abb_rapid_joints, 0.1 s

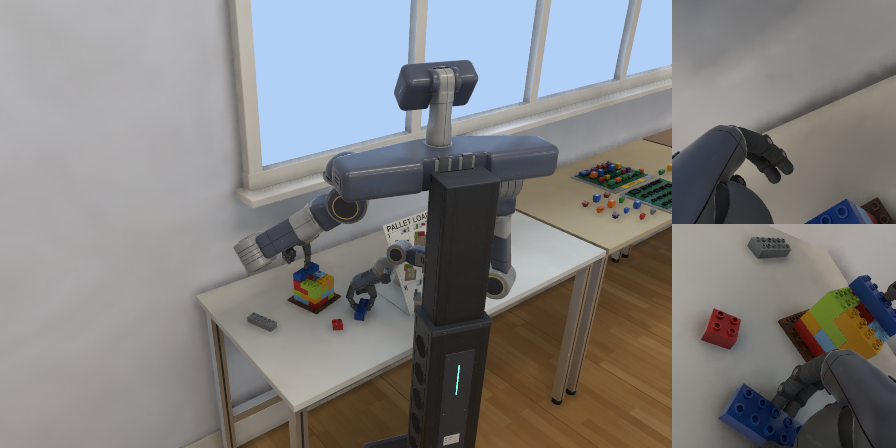R joints 3 -4 -49 91 9 -53 -19, 299 100 802, 0 0 -100, 48 88 0, 26, tips 15 25 124, 23 66 125, 7 66 125, -10 43 56, -22 42 51. L joints 64 55 -108 103 15 -80 88, 469 268 899, 0 -1 -100, -81 -59 0, 52, tips 14 -13 124, 24 -81 126, 6 -80 125, -10 -41 63, -22 -39 59. Torso joints 676. Base. Camera -1215 609 1917, 86 -24 -46, -28 -96 -1
T_ROB_R: MoveAbsJ [2.6,-3.6,-48.6,90.8,8.8,-52.8,-19.3], vmax, fine, tool0;
T_ROB_R: g_MoveTo 25.5;
T_ROB_R: Set_thumb [15.1,25.2,124.3];
T_ROB_R: Set_index [22.8,66.0,125.0];
T_ROB_R: Set_middle [6.9,65.5,125.3];
T_ROB_R: Set_ring [-10.1,42.6,55.7];
T_ROB_R: Set_little [-21.8,41.8,50.6];
T_ROB_L: MoveAbsJ [63.9,55.2,-107.6,102.7,14.8,-79.8,88.4], vmax, fine, tool0;
T_ROB_L: g_MoveTo 52.5;
T_ROB_L: Set_thumb [14.2,-12.9,124.2];
T_ROB_L: Set_index [23.7,-80.5,125.8];
T_ROB_L: Set_middle [6.5,-80.1,125.3];
T_ROB_L: Set_ring [-9.9,-40.8,63.5];
T_ROB_L: Set_little [-21.6,-39.3,59.3];
Set_torso [675.7];
Set_base [0.0,0.0,0.0];

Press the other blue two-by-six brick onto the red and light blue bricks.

T_ROB_R: MoveAbsJ [2.5,-2.9,-48.8,90.4,9.1,-53.0,-18.9], vmax, fine, tool0;
T_ROB_R: g_MoveTo 11.0;
T_ROB_R: Set_thumb [18.2,58.4,111.7];
T_ROB_R: Set_index [21.9,50.6,120.3];
T_ROB_R: Set_middle [5.6,48.9,118.1];
T_ROB_R: Set_ring [-10.6,42.1,55.8];
T_ROB_R: Set_little [-21.4,41.8,50.5];
T_ROB_L: MoveAbsJ [63.8,53.9,-109.4,99.9,13.2,-77.4,89.4], vmax, fine, tool0;
T_ROB_L: g_MoveTo 52.0;
T_ROB_L: Set_thumb [15.2,-13.1,124.5];
T_ROB_L: Set_index [23.6,-80.7,125.8];
T_ROB_L: Set_middle [6.5,-80.5,125.2];
T_ROB_L: Set_ring [-9.9,-40.8,65.5];
T_ROB_L: Set_little [-21.2,-39.3,59.1];
Set_torso [674.4];
Set_base [0.1,0.0,0.0];
